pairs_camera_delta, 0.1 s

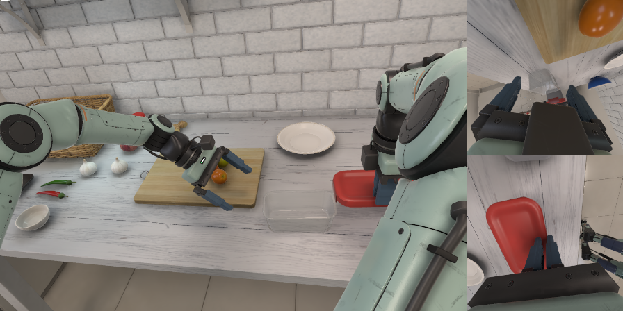R 292 78 626, 14 79 60, -10 61 -79, 11. L 6 75 758, 79 56 26, 44 -81 39, 94. Camera 594, -14 -79 -59

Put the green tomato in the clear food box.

R: position x=+0 y=+0 z=+0 grip=-11 | L: position x=-19 y=-33 z=+17 rotation rx=+22.3 ry=+6.6 rz=+16.5
